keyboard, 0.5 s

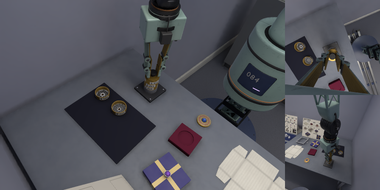R 80 521 528, -1 100 1, 97 0 23, 28. Camera 1422, 6 79 61, 100 -7 0

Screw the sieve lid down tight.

> d1 e38 x28
